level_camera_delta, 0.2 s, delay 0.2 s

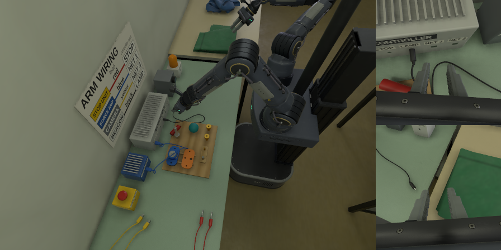R 215 778 1158, -69 71 -15, -21 0 98, 30. L -143 882 656, -53 81 26, 44 0 90, 28. Base. Camera 982, -7 85 52, 100 8 0

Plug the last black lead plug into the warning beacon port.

R500500500 L553501582504550504500 B500500500
